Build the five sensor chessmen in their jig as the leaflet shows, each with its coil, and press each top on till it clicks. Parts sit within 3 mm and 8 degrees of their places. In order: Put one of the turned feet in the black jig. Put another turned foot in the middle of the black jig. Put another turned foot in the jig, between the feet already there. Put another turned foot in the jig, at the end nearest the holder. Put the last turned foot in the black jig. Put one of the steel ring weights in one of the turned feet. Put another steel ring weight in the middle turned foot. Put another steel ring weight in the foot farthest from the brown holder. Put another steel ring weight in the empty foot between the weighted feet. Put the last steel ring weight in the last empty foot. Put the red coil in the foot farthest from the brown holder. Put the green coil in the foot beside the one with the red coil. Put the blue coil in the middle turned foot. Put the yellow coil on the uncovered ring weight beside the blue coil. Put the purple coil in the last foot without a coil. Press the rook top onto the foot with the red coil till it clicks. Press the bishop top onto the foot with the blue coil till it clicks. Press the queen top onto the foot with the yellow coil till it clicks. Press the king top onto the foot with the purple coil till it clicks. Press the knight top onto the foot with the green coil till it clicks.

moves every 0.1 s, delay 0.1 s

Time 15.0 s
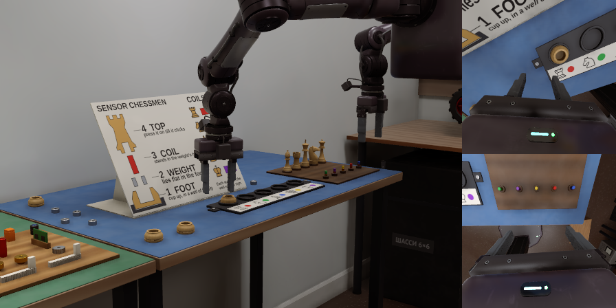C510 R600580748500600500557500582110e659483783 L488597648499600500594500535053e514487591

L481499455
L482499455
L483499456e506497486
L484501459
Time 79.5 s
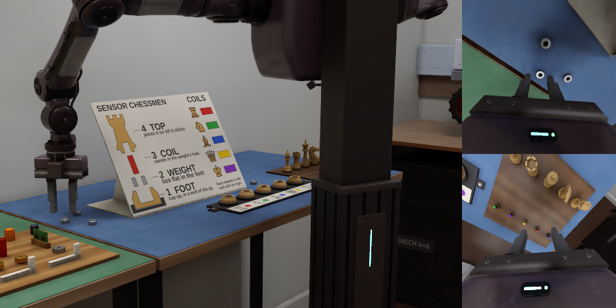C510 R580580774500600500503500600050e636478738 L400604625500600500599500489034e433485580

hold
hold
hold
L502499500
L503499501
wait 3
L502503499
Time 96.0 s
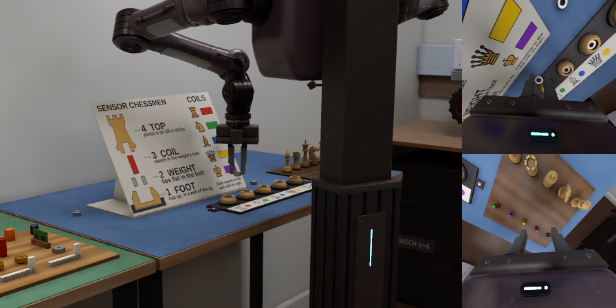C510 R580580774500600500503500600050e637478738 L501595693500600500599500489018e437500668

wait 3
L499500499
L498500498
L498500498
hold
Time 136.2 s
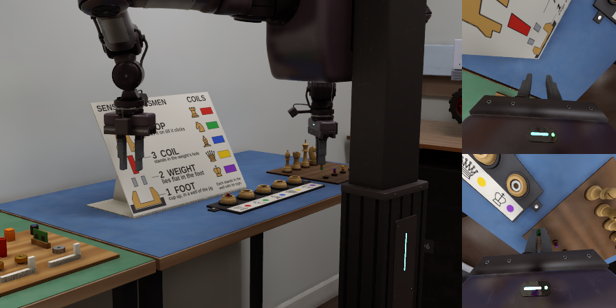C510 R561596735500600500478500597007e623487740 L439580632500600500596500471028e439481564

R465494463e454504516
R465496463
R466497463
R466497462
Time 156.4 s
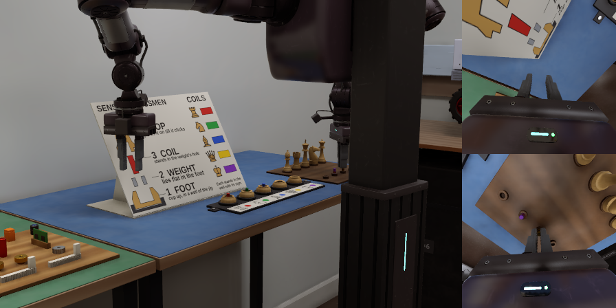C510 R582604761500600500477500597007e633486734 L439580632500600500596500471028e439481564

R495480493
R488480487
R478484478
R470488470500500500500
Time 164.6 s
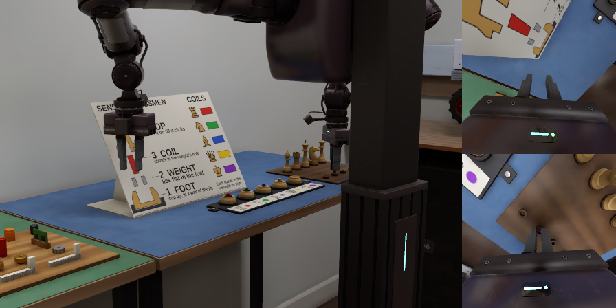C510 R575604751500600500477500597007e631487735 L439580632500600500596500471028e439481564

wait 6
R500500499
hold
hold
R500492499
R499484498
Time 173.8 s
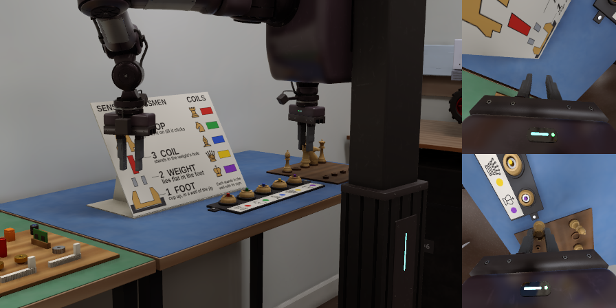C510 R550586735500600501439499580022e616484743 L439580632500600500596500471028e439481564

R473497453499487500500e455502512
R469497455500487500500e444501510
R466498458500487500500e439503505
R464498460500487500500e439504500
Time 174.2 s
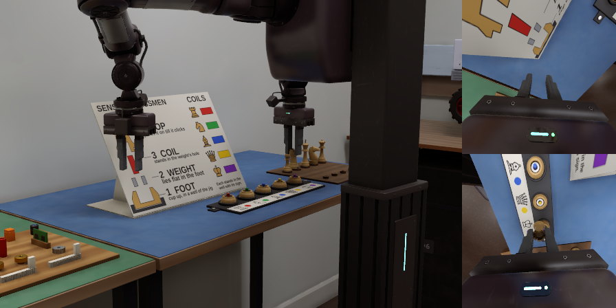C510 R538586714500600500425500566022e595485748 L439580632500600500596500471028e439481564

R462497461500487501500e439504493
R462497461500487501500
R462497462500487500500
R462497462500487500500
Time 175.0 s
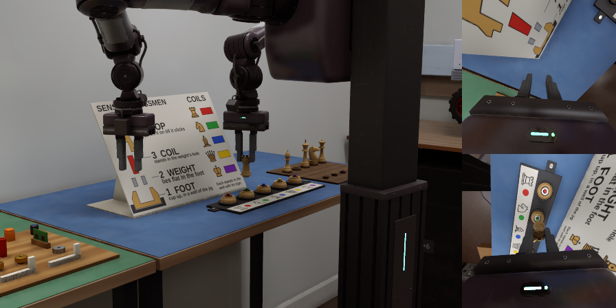C510 R504584679500600500405500530022e544485733 L439580631500600500596500471028e439481564

R482503470500491501500
R489505479499494500500
R495506490499497500500
R500506497
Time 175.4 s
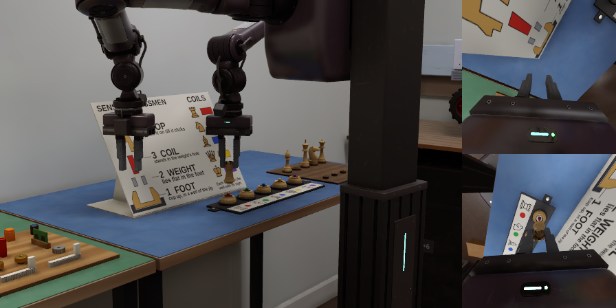C510 R495585665500600500401500517022e532487722 L439580631500600500596500471028e439481564

R502504500
hold
hold
hold
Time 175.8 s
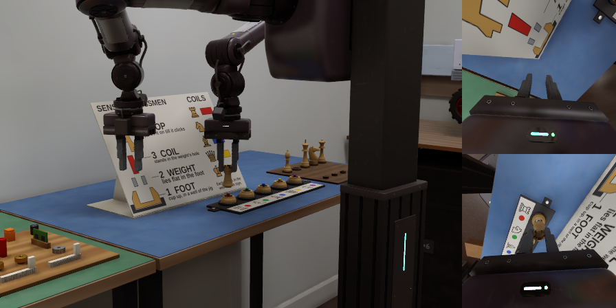C510 R495587665500600500401500516022e532488721 L439580632500600500596500471028e439481564

hold
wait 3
R502499501
hold
R502499500
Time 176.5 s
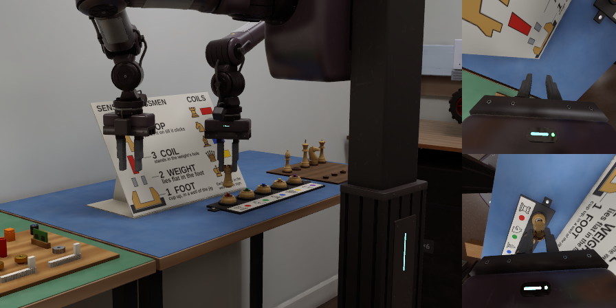C510 R495587665500600500401500516022e532488721 L439580631501600500596500471028e439481564

hold
hold
R501505499
R501511499
R501511499
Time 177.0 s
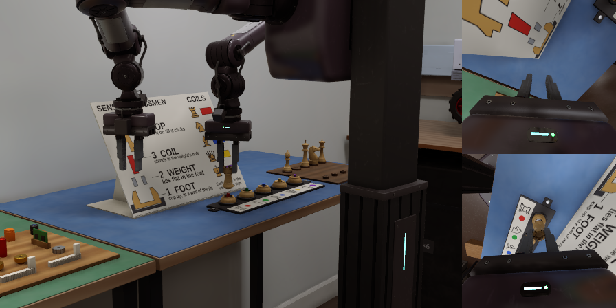C510 R495589665500600500401500516022e532488721 L439580631501600500596500471028e439481564

R501508500
R502506500
R502505500
R501504500
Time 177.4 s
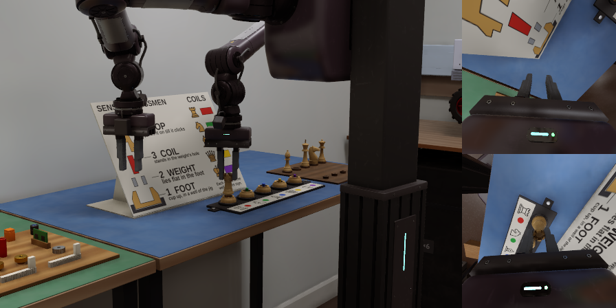C510 R495593665500600500401500516022e531491720 L439580631501600500596500471028e439481564

R501502500
hold
R501500500
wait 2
R502502500
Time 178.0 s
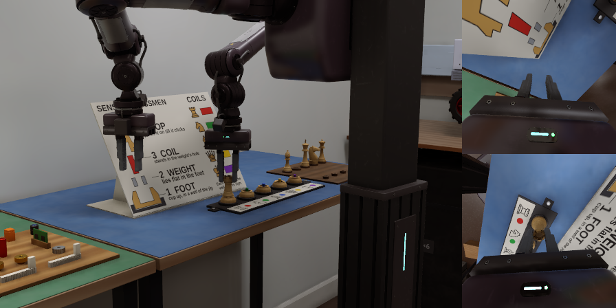C510 R495594665500600500401500516022e531492720 L439580631501600500596500471028e439481564

R502504500
R502505500
R502506500
R502507500
R502507500500500500500
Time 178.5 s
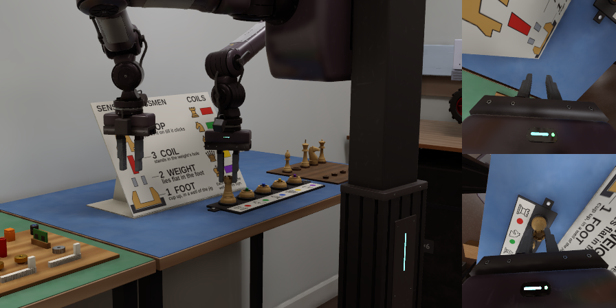C510 R495594665500600500401500516022e531492720 L439580631500600500596500471028e439481564

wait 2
R502503500500500500513
R502500500
R502499500
hold
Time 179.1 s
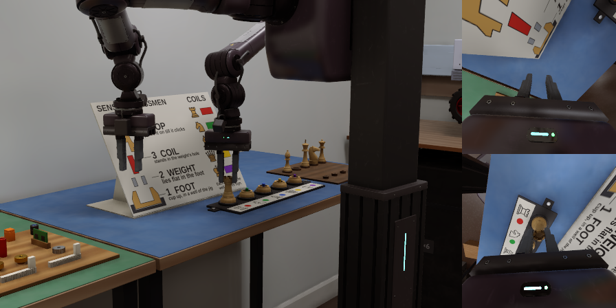C510 R495594665500600500401500516022e531492720 L439580631501600500596500471028e439481564

hold
hold
hold
hold
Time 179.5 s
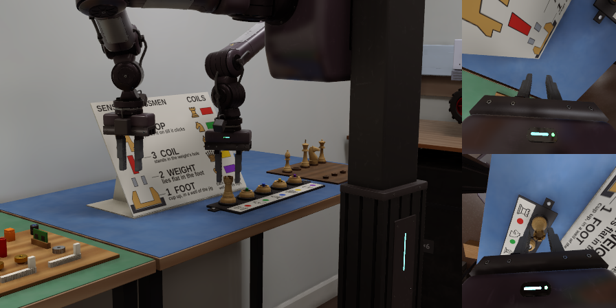C510 R495594665500600500401500516035e531492720 L439580631500600500596500471028e439481564

R501490500
R502481501500501500500
R505481508500504500500
R508485515500508500500
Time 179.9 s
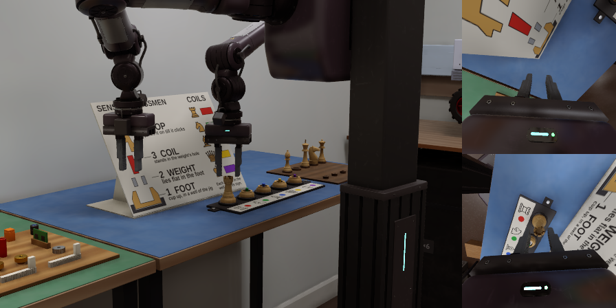C510 R495589665500600500402500518035e532490721 L439580631501600500596500471028e439481564

R513490525500513500500
R516493531500516500500e523494523
R517496534500517500500e526495523
R517497534500518500500e528495522
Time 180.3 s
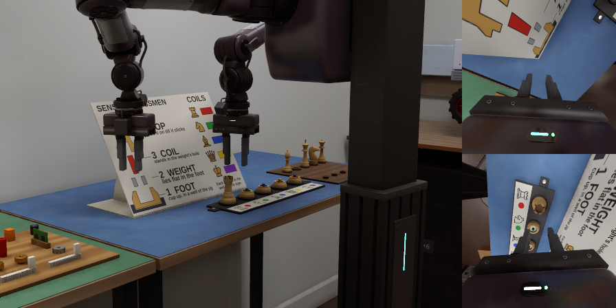C510 R501585677500600500407500538035e540487730 L439580631501600500596499471028e439481564

R517497534500519500500
R517499534500519500500
R517500534500518500500
R518499534500518500500
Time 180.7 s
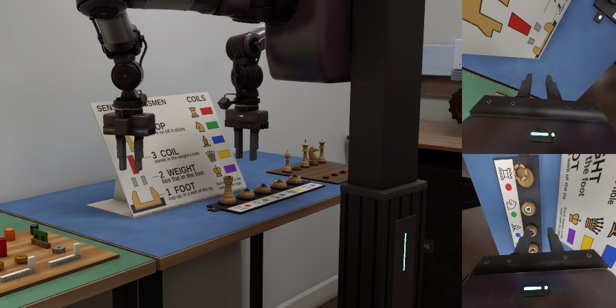C510 R507584693500600500422500563035e554486739 L439580631501600500596500471028e439481564

R518499534500518500500
R517499534500518500500
R517499534501518500500
R517499535501518500500e528496506
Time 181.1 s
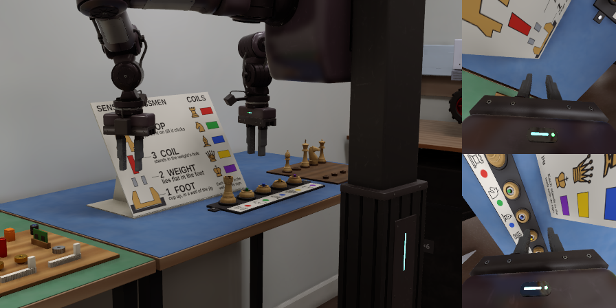C510 R515584708500600500443500582035e569485745 L439580631501600500596500471028e439481564

R517499535500518500500e529495505
R517499534500519500500
R518500534500519500500
R518500534500518500500
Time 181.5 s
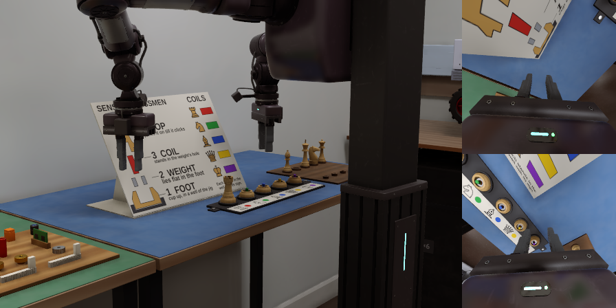C510 R522584723500600500469500595035e583484748 L439580631501600500596500471028e439481564

R517499534500518500500
R516499534500518500500
R517499534500518500500
R517499534500518500500e515497499
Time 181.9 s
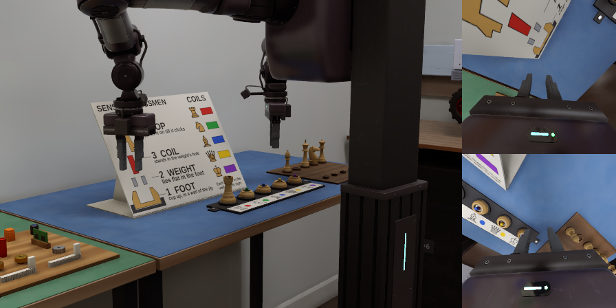C510 R529584739500600500497500600035e595484748 L439580631501600500596500471028e439481564

R517500534500518500500
R516500533501518500500
R516501531501518500500
R514502528500516500500
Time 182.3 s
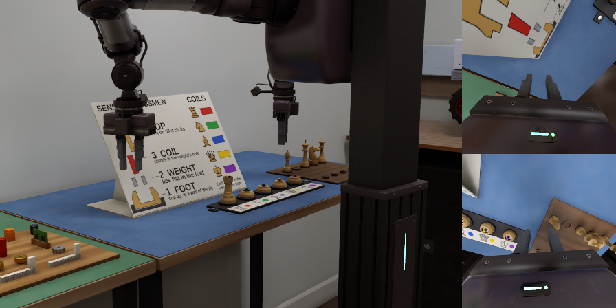C510 R536584754500600500525500597035e602483747 L439580632501600500596500471028e439482564

R511503523500512500500
R509505516500508500500
R505507507500504500500
R502507501
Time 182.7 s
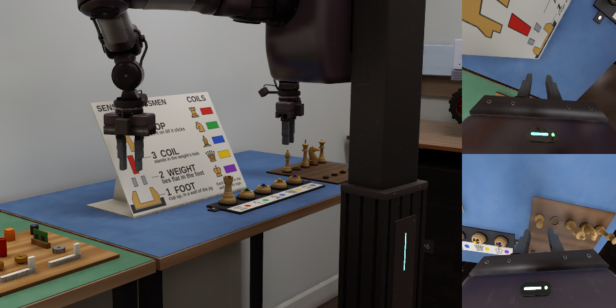C510 R540586764500600500541501591035e605484746 L439580632500600500596500471028e439482564

hold
hold
hold
hold
hold
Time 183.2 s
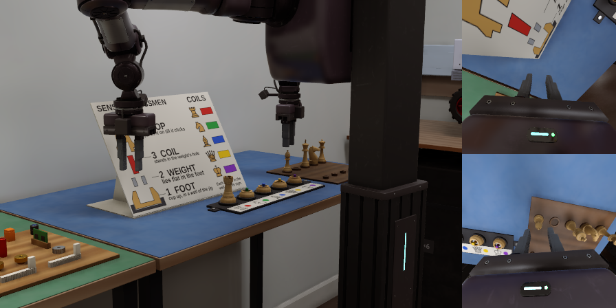C510 R540588764500600500541500591035e605485747 L439580632500600500596500471028e439482564

hold
hold
R500500499
hold
R500499499
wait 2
R500506500
R499514500
R499519500
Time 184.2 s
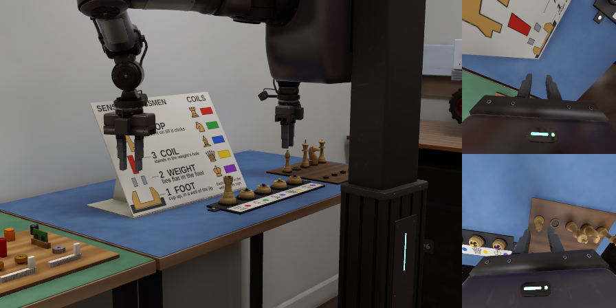C510 R540590764500600500541500591035e604486747 L439580631500600500596500471028e439482564

R500520500e490507501
R501518499e491505501
R501513499501500500465
R501506500
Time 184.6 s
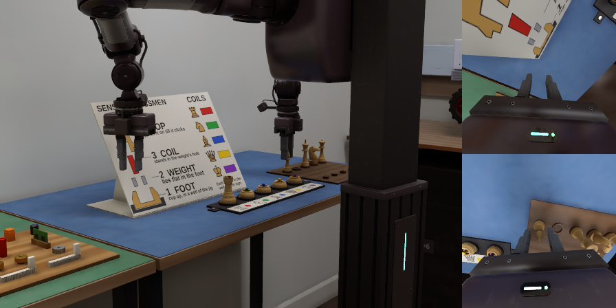C510 R540598764500600500541500591035e601489747 L439580632500600500596500471028e439481564

R501501500
R500500499
hold
hold
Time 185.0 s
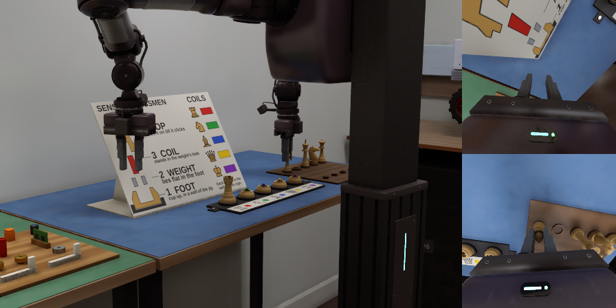C510 R540599764500600500541499591017e600489747 L439580631500600500596500471028e439481564

hold
R501500499
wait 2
R501494499
R501488498
R498485492500497500500
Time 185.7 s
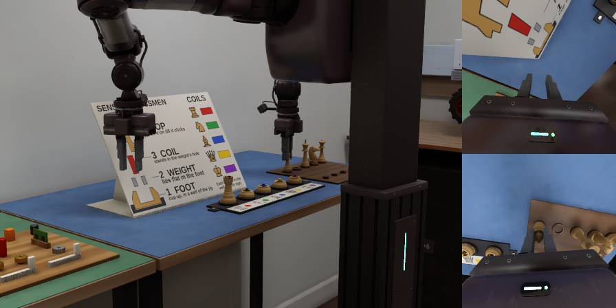C510 R540598764500600500541500591017e600489747 L439580632500600500596500471028e439481564

R495485483500493500500
R492487472500488500500
R490489463500485500500
R489491459500483500500e489495502
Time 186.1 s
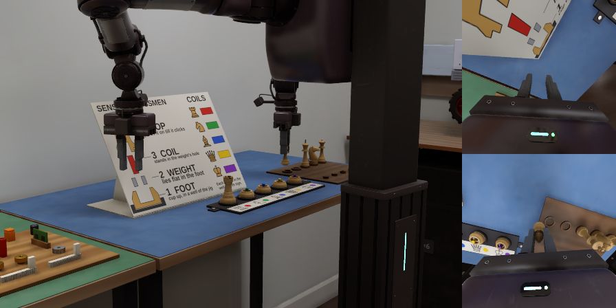C510 R537592754500600501528499596017e602487747 L439580632500600500596500471028e439481564

R488493459499482500500
R488494460499482500500
R488495459500483500500
R489495459500483500500
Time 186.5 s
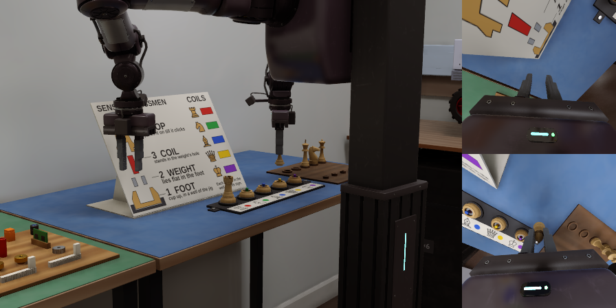C510 R531589736500600500501500600017e597486748 L439580631501600500596500471028e439482564

R489495459500483500500
R489496459500483500500
R489496459499482500500e470499499
R489496459499482500500
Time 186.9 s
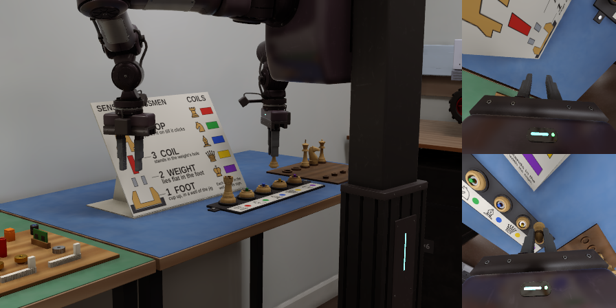C510 R526587718500600500474500597017e587486748 L439580631500600500596500471028e439482564

R489496460500483500500
R490498462500484500500
R491499467500486500500
R493501474500489501500
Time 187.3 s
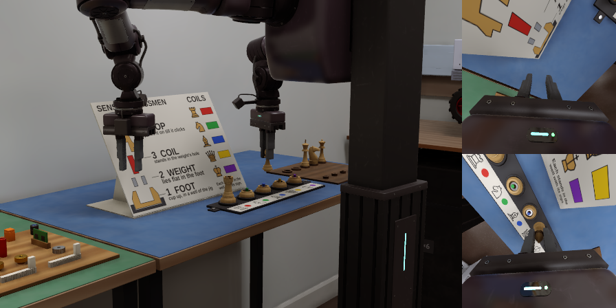C510 R521586701500600500450500587017e572487746 L439580631501600500596500471028e439481564

R495503481500492501500
R499506490
R501507498
hold
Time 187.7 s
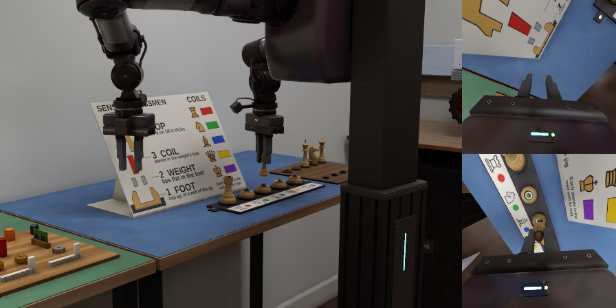C510 R519588694500600500442500581017e564489744 L439580631501600500596500471028e439481564

hold
hold
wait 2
R501506499
R501511498e496505498
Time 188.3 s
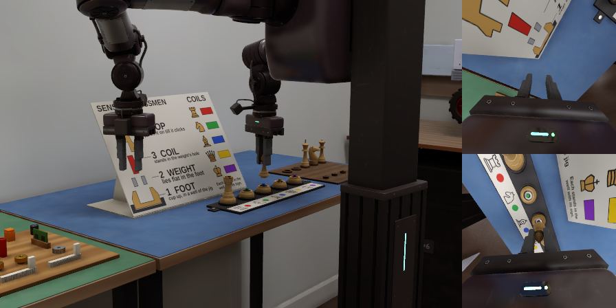C510 R518589694500600500442500582017e564490744 L439580631501600500596500471028e439481564

R501511498e495502498
R501508500e497503498
R501506501
R501505500
